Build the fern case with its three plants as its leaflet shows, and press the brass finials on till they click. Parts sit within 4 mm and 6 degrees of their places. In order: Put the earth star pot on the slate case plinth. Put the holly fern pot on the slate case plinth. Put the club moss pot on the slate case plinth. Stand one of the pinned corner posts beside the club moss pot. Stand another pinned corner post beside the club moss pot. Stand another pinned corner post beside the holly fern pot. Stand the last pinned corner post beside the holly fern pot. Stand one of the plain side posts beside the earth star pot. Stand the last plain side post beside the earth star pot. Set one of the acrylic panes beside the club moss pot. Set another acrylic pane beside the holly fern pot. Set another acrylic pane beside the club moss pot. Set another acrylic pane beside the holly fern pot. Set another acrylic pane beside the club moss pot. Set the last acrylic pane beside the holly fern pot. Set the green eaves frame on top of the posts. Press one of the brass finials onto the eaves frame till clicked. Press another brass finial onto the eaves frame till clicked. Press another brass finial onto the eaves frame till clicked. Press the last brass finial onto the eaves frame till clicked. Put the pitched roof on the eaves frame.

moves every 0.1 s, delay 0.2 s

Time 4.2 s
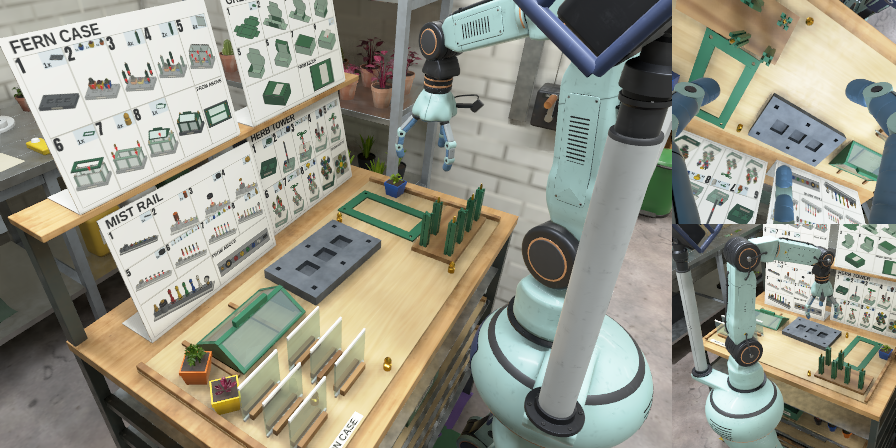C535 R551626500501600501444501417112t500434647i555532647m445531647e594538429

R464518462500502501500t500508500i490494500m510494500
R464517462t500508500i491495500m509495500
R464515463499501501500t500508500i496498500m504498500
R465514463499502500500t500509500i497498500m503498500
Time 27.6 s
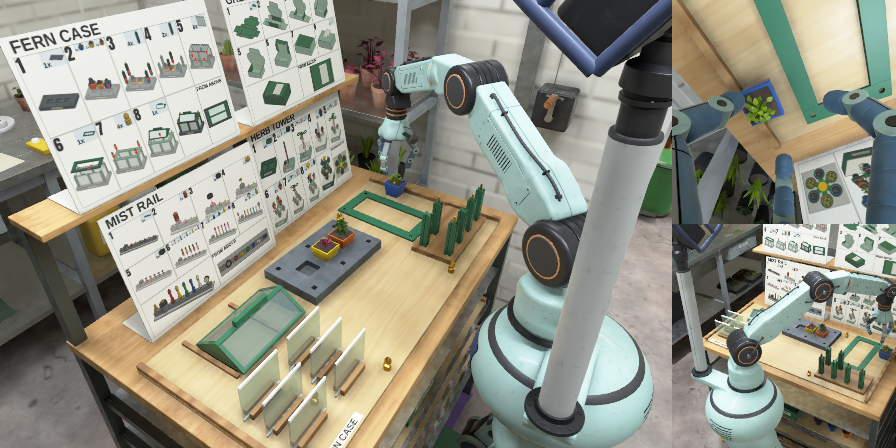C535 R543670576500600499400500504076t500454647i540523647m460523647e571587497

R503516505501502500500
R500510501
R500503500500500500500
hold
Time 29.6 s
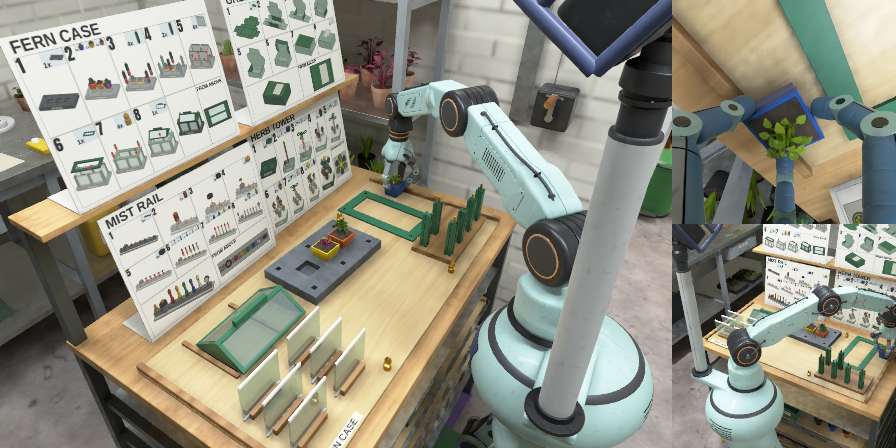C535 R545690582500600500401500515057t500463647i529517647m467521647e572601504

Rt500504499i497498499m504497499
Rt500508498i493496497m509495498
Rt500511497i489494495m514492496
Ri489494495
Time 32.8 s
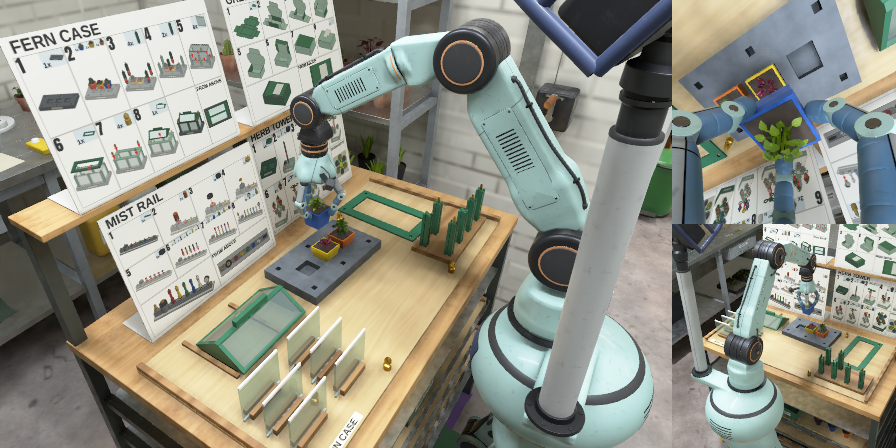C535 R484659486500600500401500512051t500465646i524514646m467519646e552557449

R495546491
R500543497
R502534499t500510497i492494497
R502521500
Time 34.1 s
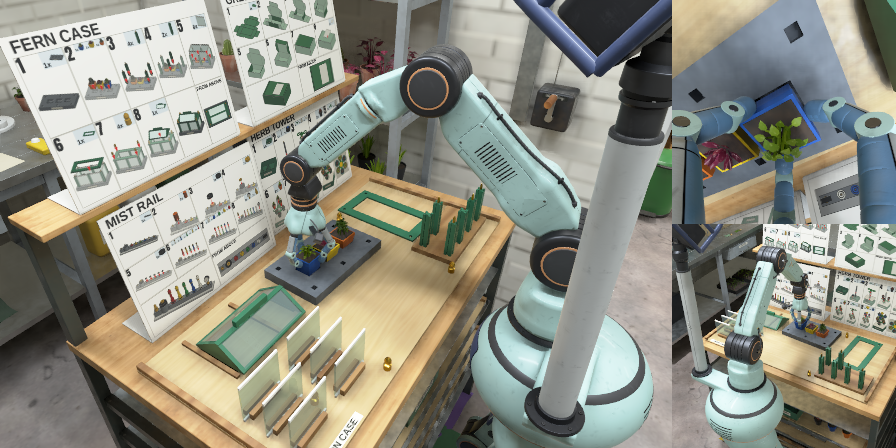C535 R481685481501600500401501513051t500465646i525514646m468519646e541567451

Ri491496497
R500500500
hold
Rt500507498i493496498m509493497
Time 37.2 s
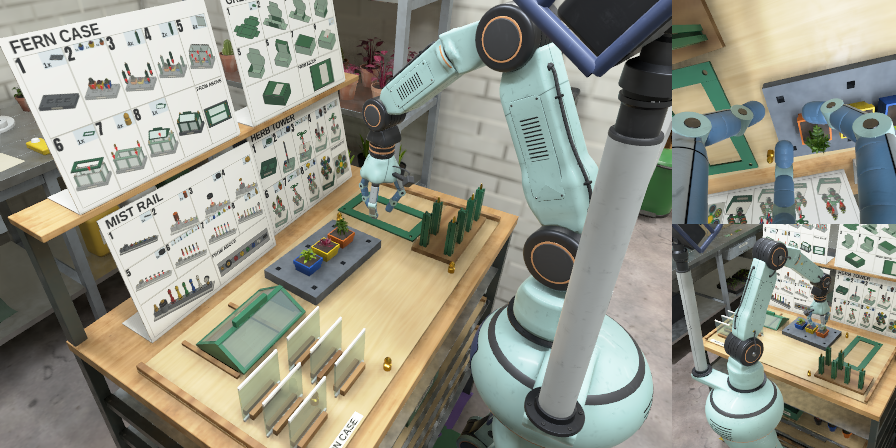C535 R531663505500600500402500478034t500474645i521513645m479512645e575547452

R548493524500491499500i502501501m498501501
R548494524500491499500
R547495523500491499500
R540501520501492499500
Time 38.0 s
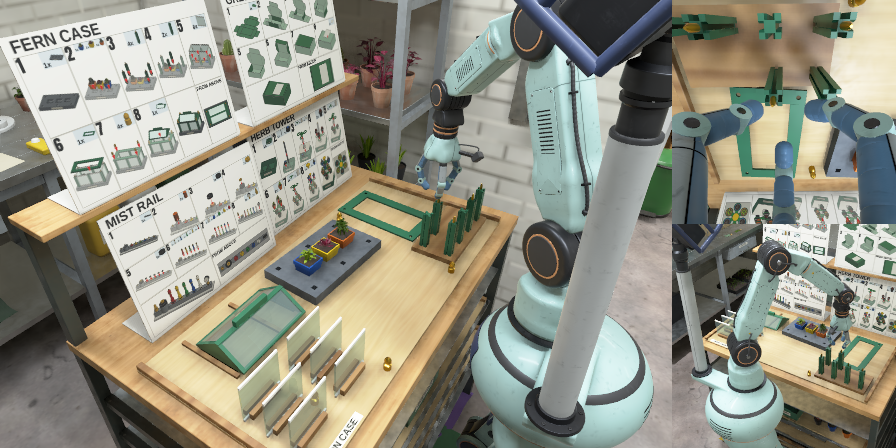C535 R567662523500600500411500455042t500471647i525514647m475514647e586547458

hold
hold
hold
R500506500
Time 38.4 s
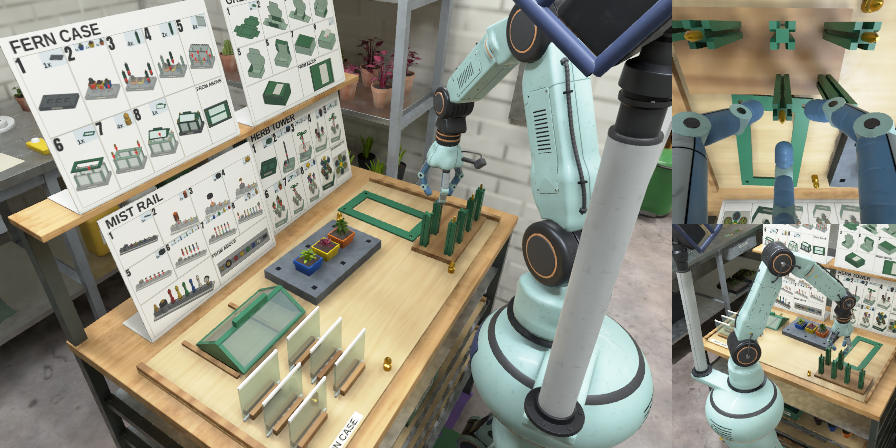C535 R567666523499600500411499455042t500471647i525514647m475514647e586547459

R501512501
R501518502500500499500
R501520502t500505500i495498500m504497500
R500517501
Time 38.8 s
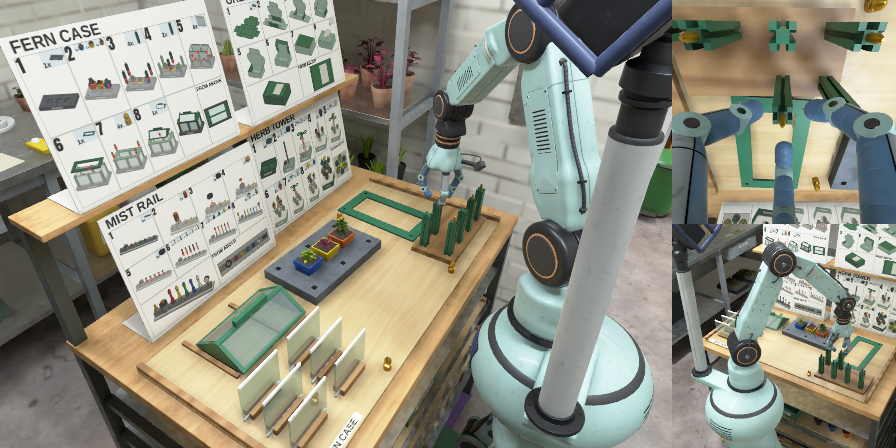C535 R568668523500600500411500455042t500471647i525514647m475514647e585548460

R500513501500501500500t500505500i495497500m505498500
R500506500t500505500i496497500m505498500
R500502500t500505500i496497500m505498500
Rt500505500i495497500m505497500
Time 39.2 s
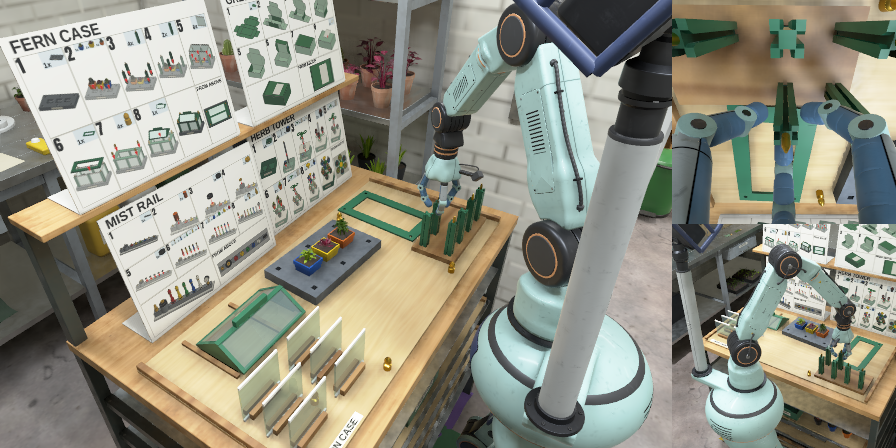C535 R568676524501600500411500455031t500477647i520512647m479512647e584551466

Rt500505500i495497500m505497500
Rt500501500i499500500m505497500
Rt500499499m502498499
Rt500505497i493495496m505497497
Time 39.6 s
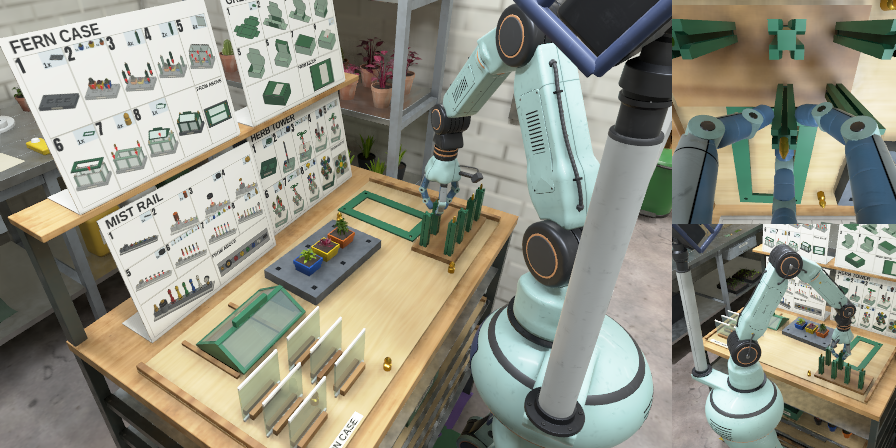C535 R568676524500600500411500455022t500481647i517510647m484509647e584551466

Rt500510496i488492494m508495495
Rm508496496
hold
Ri490492495
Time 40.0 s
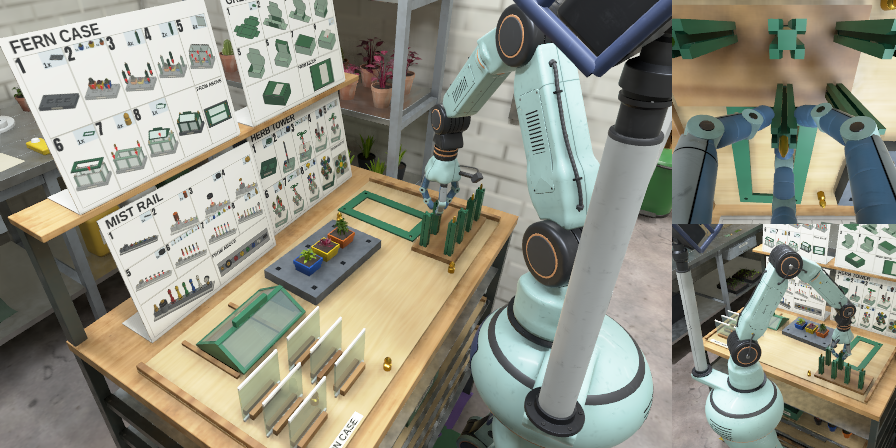C535 R568676524500600500411500455019t500482646i516510647m487508646e584551466

hold
R500498500
R500490500
R501479501
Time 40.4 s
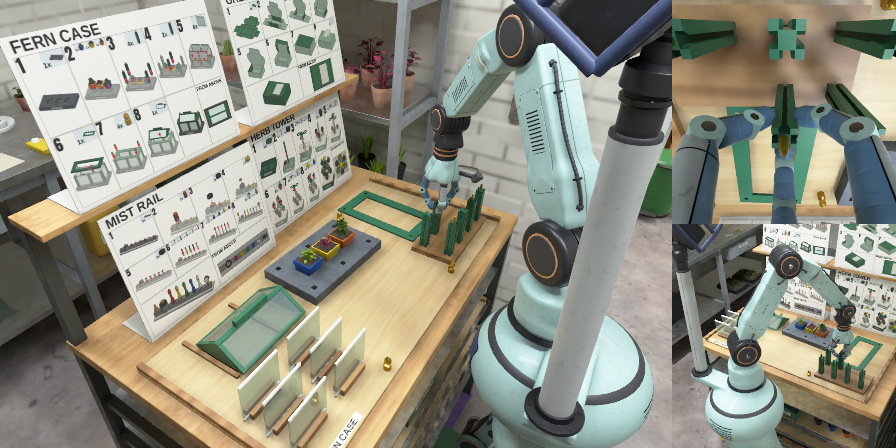C535 R568676524501600500411500455018t500483646i515510647m487508646e584551465

R501467501
R498459500
R490454496i490491494m508495496
R480455491t500510496i488490493m509495495
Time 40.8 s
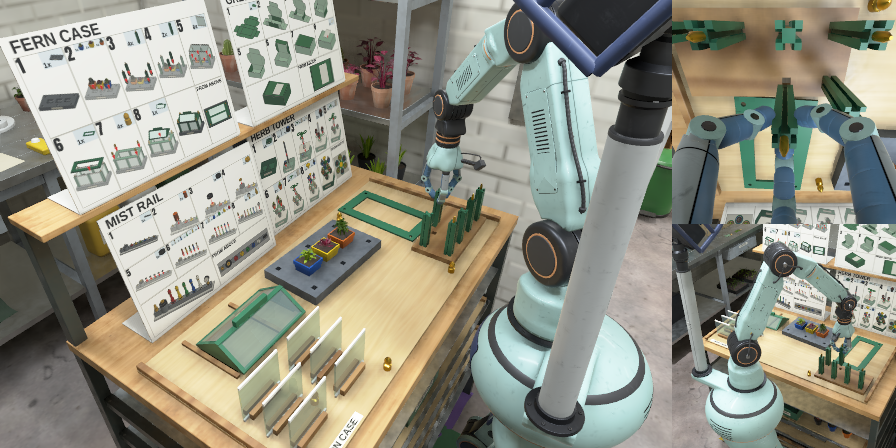C535 R568665524500600500411500455018t500483646i515510647m487508646e585548461

R467466486t500511495i487489492m511494494
R456480481i486489492
R450492480500501500500
R449498481
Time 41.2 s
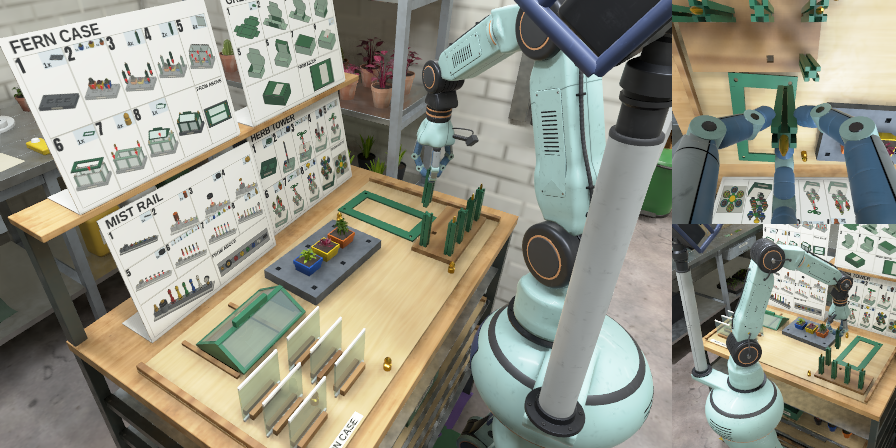C535 R557648520501600500411501455017t500483646i515509647m487508646e586544450

R450499482499501501500
R450499481499501501500
R450500480
R450502478500501501500
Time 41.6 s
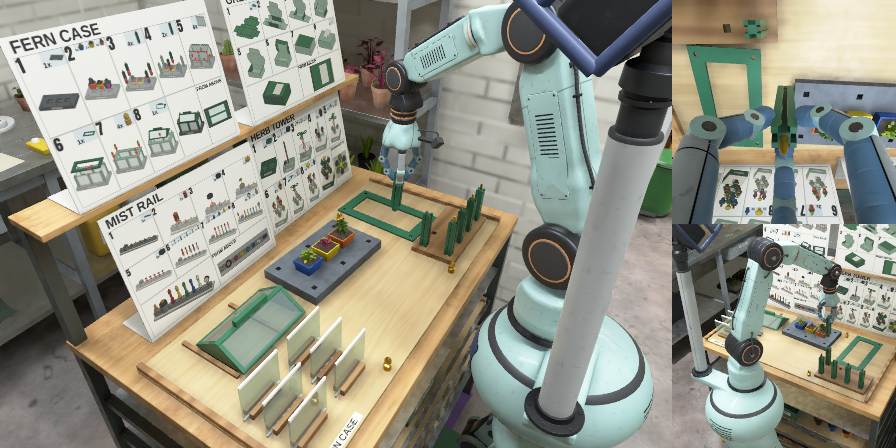C535 R533646510501600500410501457017t500483646i515509647m488508646e578545448

R451502478
R452501479499501501500t500512495i487488492m510494495
R451501479
R450501480
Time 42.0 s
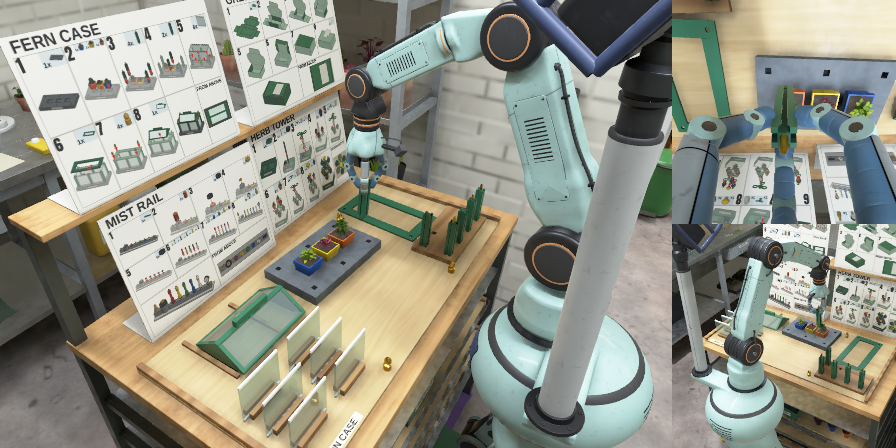C535 R511647500501600500409501458017t500483646i515509647m488508645e569548448

R449501481500501501500
R447501481
R447502481500501501500
R447504481
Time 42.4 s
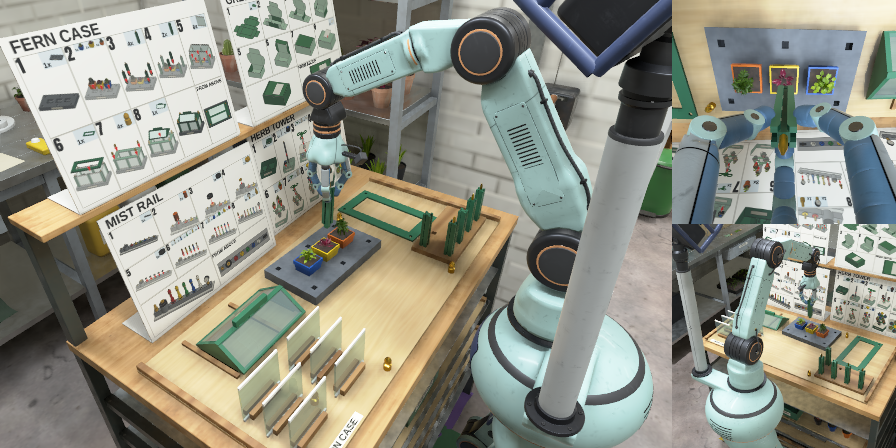C535 R489647492501600500409501459017t500483647i516509647m488507646e557554448

R451511482499501500500
R457520483
R471531488m508494496
R485538493
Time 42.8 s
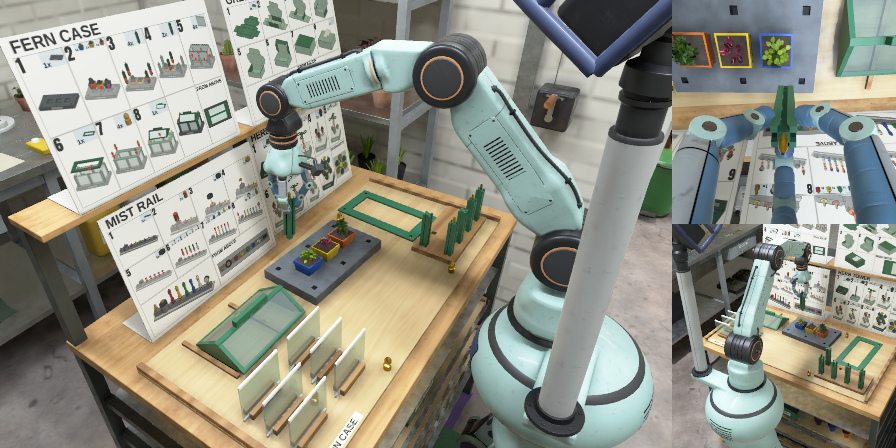C535 R470651484502600499408501460017t500483647i516509647m488507646e546562449

R496533498
R500522500
R501510500
Rt501509496i490490494m503497498
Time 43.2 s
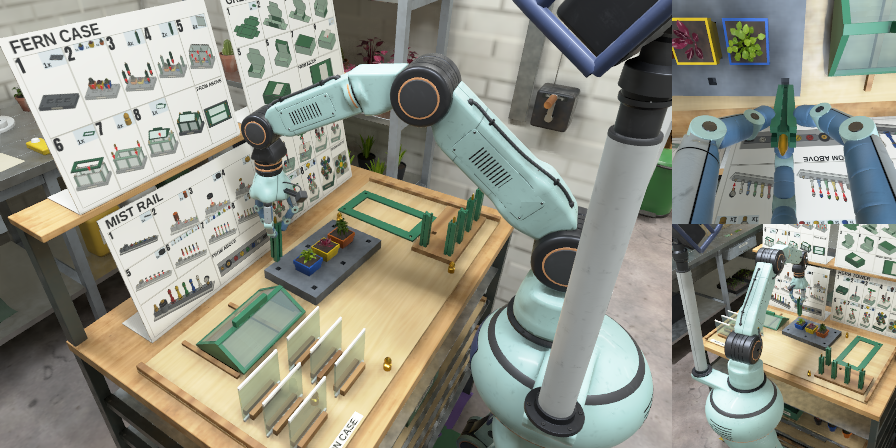C535 R464665482501600499408501460017t500483647i516509647m488507646e537571450

Rt501509496
R500500500t501509496
R500501500t501510496m504497498
R499503500500500499500
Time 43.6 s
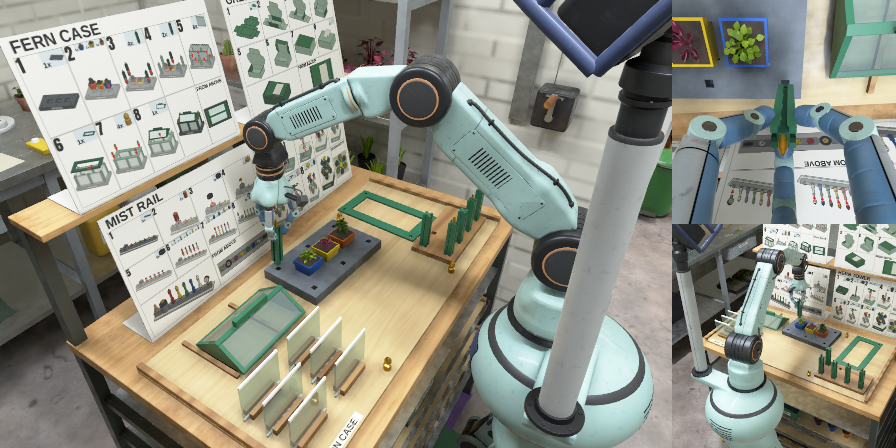C535 R464666481501600499408501460018t500482647i516509647m487507646e537571450

R498506499500500498500
R498506499500500497500
R498504499
R499502500
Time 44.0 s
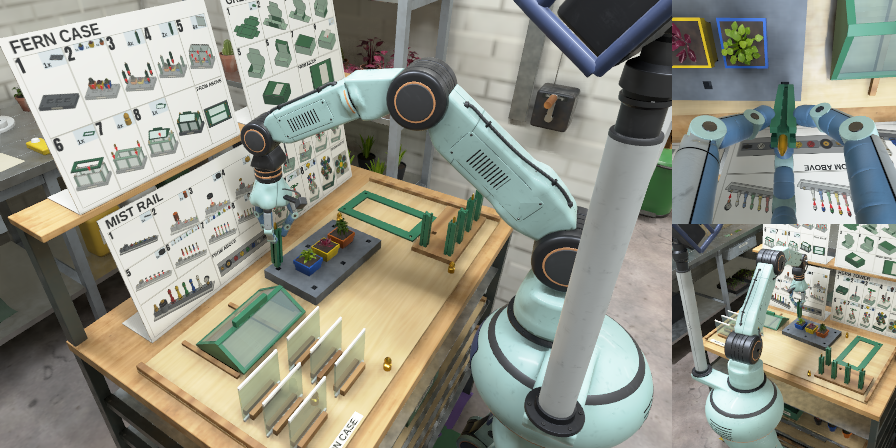C535 R463668481504600499408503460018t500482647i516509647m487507646e535573450

R500501500
hold
hold
R501501500501500499500
R502503501
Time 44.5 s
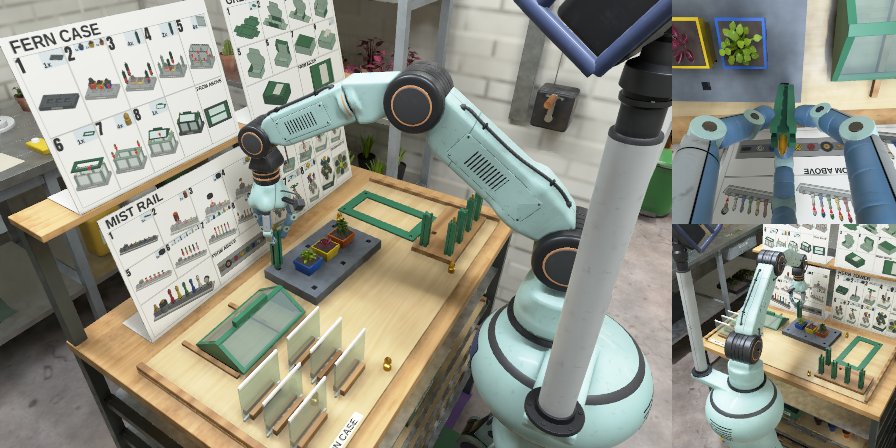C535 R463669481504600499408503460018t500482647i516509647m487507646e534573450

R501505500
R500507500
R500508500
R500508500
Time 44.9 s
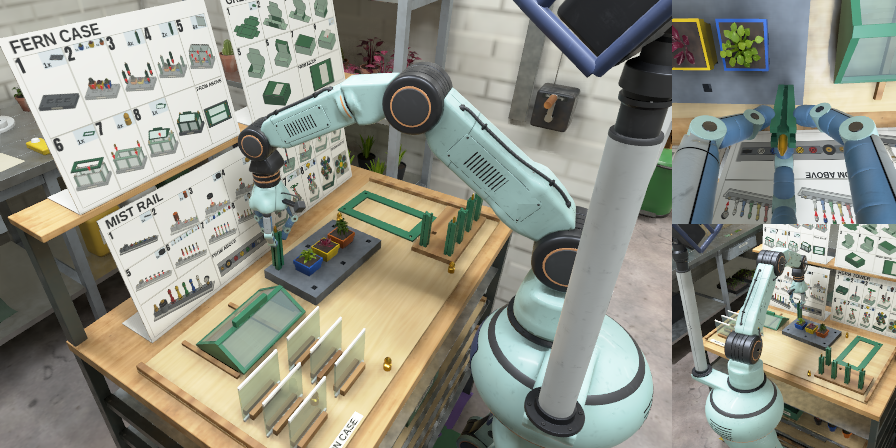C535 R463671481505600500408505460018t500482647i516509647m487507646e534574450

hold
hold
hold
R500501501t501508497i492492496m502498499
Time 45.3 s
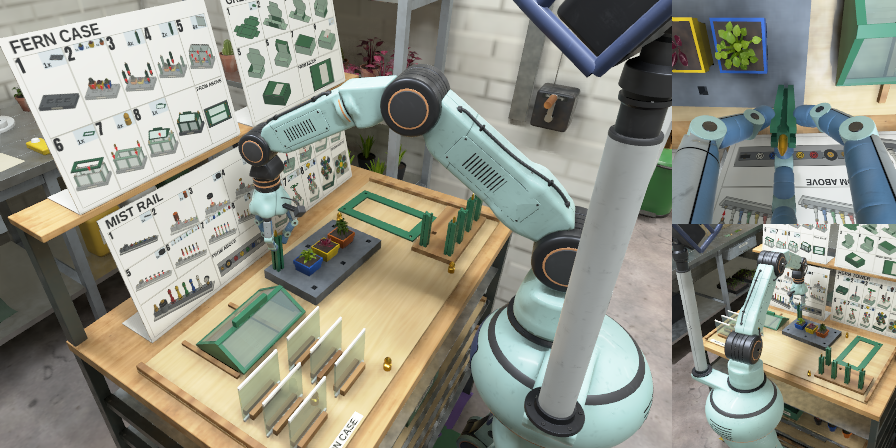C535 R463673481505600500408505460018t500482647i516509647m487507646e533575450

Rt500503499i497497499m501499500
Rt500499500i501501500m499501500
Rt500497500i503501500m497502500
Rt500495500i504502500m495503500
Rt500491499i508504499m491505500
Rt500493499i506503499
Rt500497500i503502500
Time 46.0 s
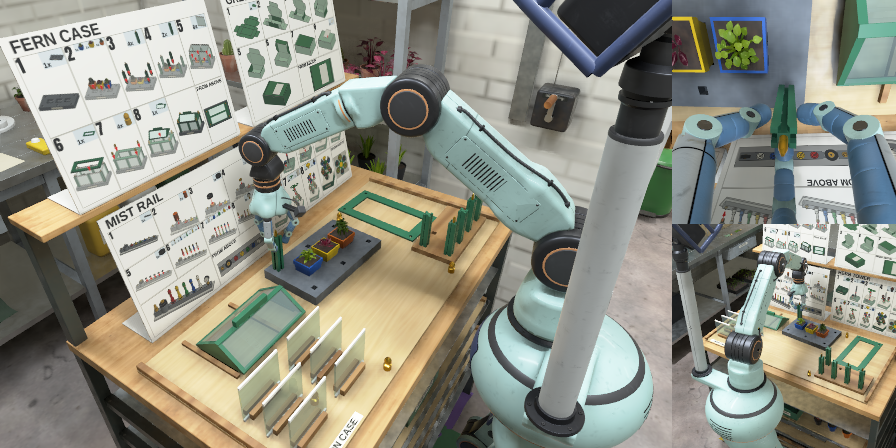C535 R463673482505600500408505460027t500478647i519511647m483510646e533575450

hold
hold
R500491499
R501481499
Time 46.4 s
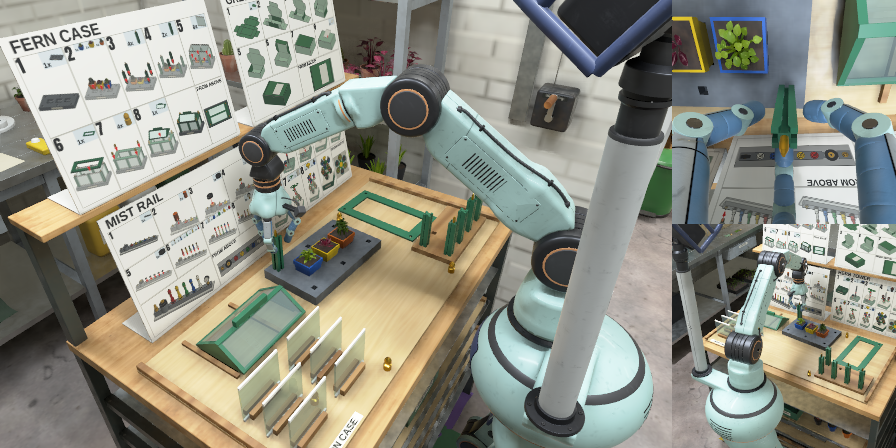C535 R463673481505600500408505460038t500473647i524514647m477513646e533575450

R507474503
R517474508t500498500i501501500m498501501
R532482512
R544492515m498501500
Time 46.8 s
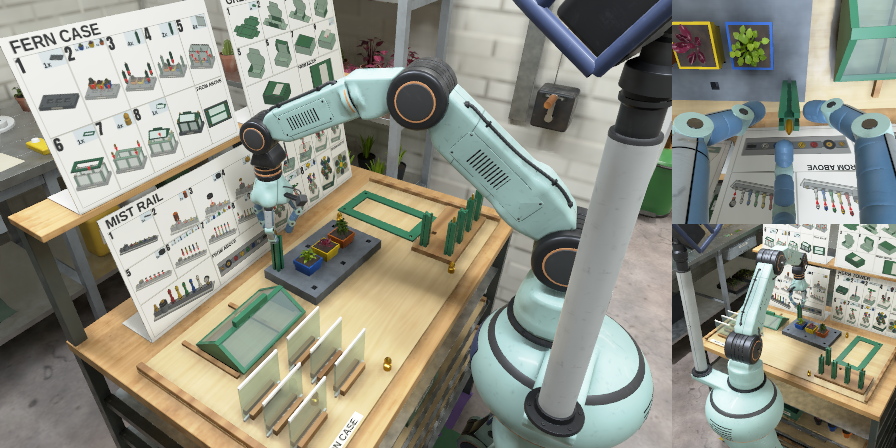C535 R466665482505600500408504460038t500473647i524514647m477513646e536572450

R549497517500499500500i501500500
R548498517
R549499517
R550499517500500500500
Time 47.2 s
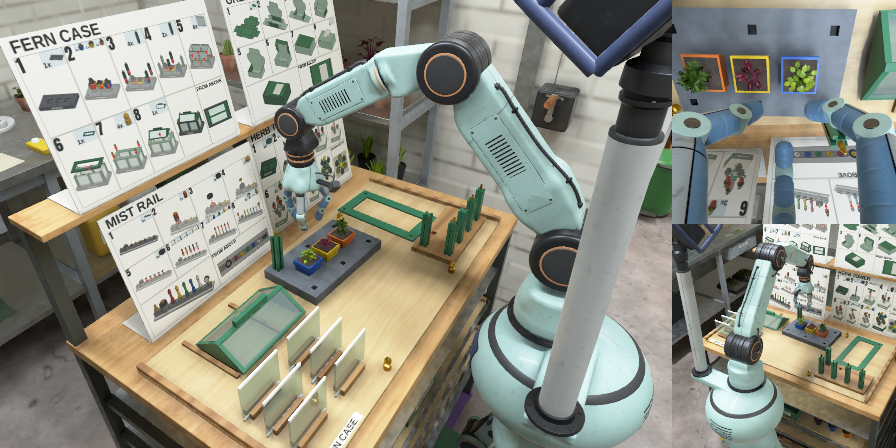C535 R484661489504600500409504460042t500471647i525514647m475514647e548561450

R550498517
R551496518
R549496518500499500500
R547497517
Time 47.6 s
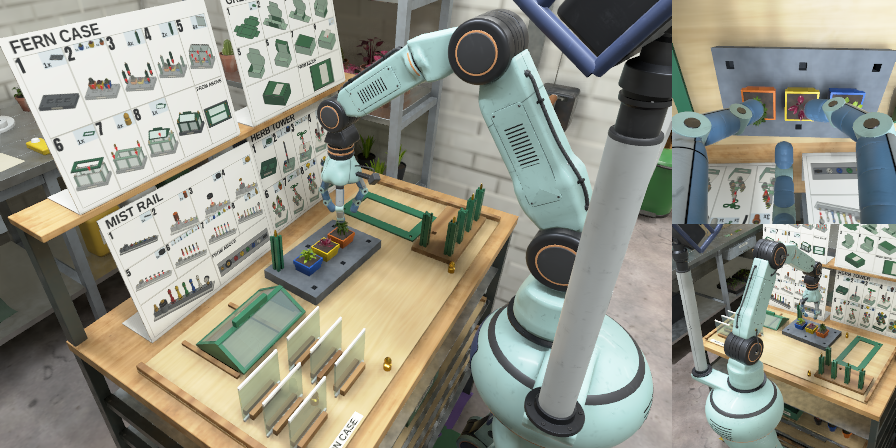C535 R506661497503600500409503459042t500471647i525514647m475515646e560553451

R547498518
R547499518
R548500517
R548500515500499500500
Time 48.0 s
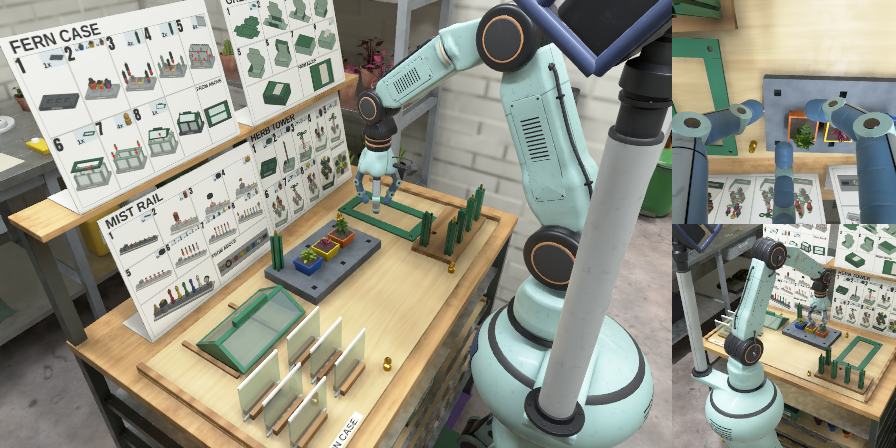C535 R527659505502600500409502459042t500471647i525514647m475515646e571548451

R548500515
R548500516
R547499518501500500500
R547499519
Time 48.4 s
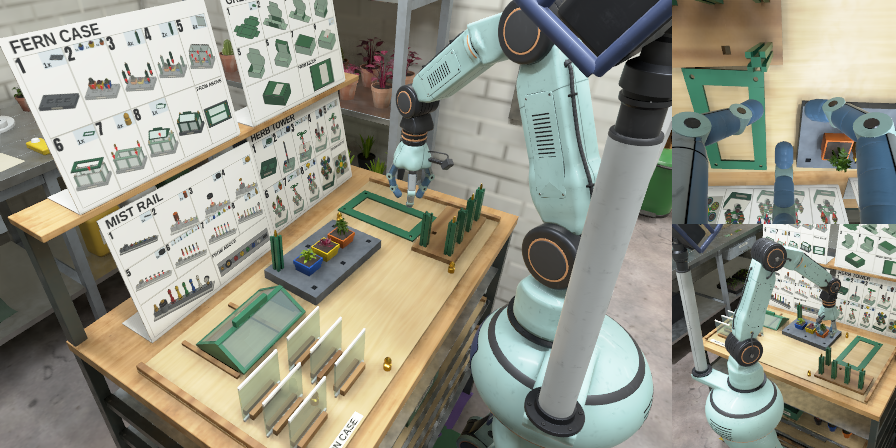C535 R550659513501600500409501458042t500471647i525514647m475515646e582545451

R549500520
R550501520500499499500
R550500520
R548500518500499500500
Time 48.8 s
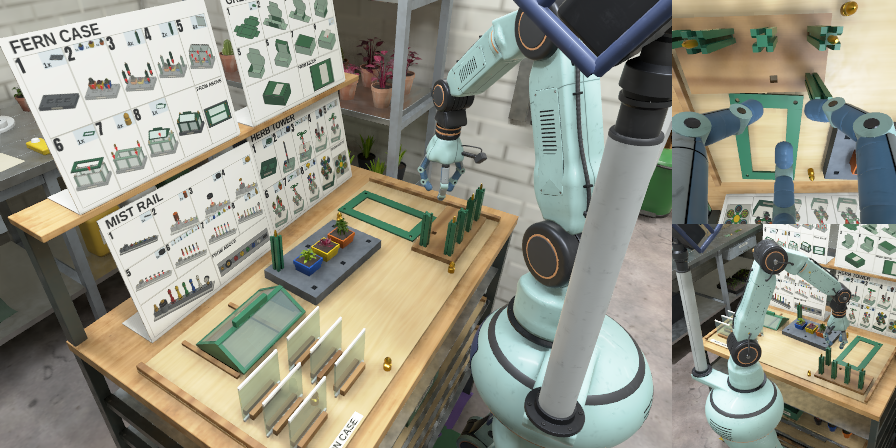C535 R572659521501600500410501457042t500471647i525514647m475515646e588544454

R542504515
R534511512
R519516507
R505516501
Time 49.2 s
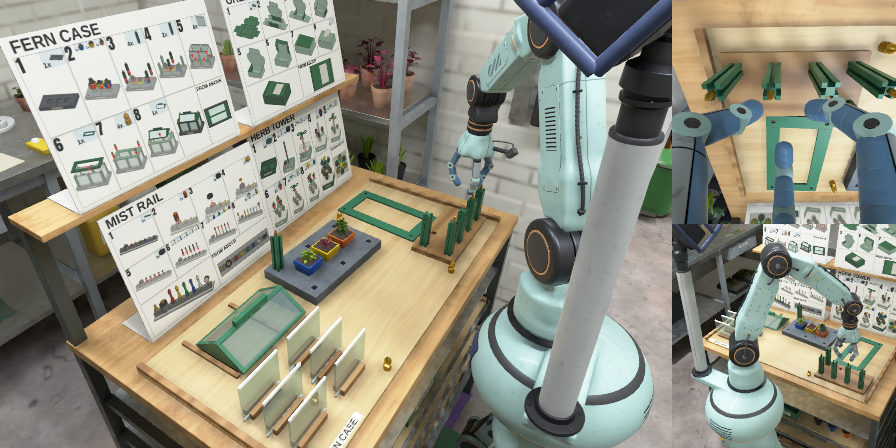C535 R590662528500600500410500456042t500471647i525514647m475515646e594546459

R499511499
hold
hold
hold
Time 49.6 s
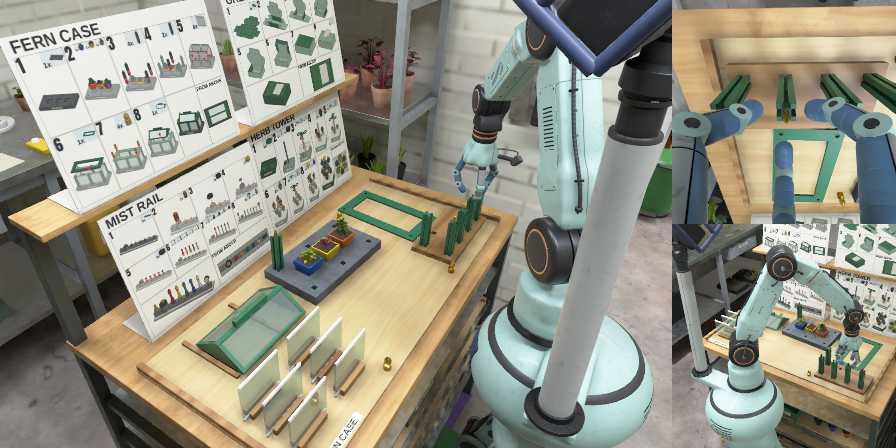C535 R591666528500600500410500456042t500471647i525514647m475515646e594547462

R500506500
R500513500
R500518499
R501520499500499500500t500506500i495497500m504498500
